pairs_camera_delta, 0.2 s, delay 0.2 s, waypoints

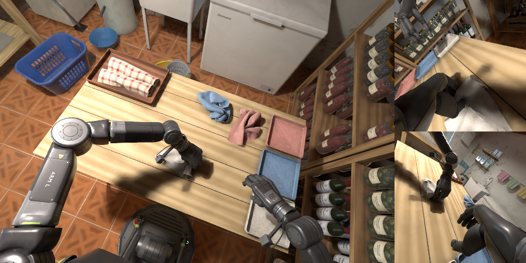R 196 222 707, -19 19 96, -41 -91 10, 40, tips 15 19 124, 21 75 125, 4 74 125, -12 74 121, -27 77 109. L -33 142 855, -9 38 92, -85 -52 12, 1, tips 16 -41 122, 21 -58 125, 4 -57 124, -12 -55 122, -27 -56 109. Base. Camera 858, 9 -38 -92

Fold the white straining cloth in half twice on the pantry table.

R: position x=+1 y=-1 z=+0 grip=+1 thumb thumb_x=+0 thumb_y=+0 thumb_z=+0 index index_x=+0 index_y=+0 index_z=+0 middle middle_x=+0 middle_y=+0 middle_z=+0 ring ring_x=+0 ring_y=+0 ring_z=+0 little little_x=+0 little_y=+0 little_z=+0 | L: position x=-4 y=-10 z=-12 rotation rx=+0.1 ry=-0.5 rz=+0.1 grip=-1 thumb thumb_x=+1 thumb_y=-14 thumb_z=-5 index index_x=-1 index_y=+10 index_z=-3 middle middle_x=+1 middle_y=+5 middle_z=-1 ring ring_x=+0 ring_y=+3 ring_z=-1 little little_x=+0 little_y=+1 little_z=+0 | base forward=+0 left=-1 turn_left=+0.0
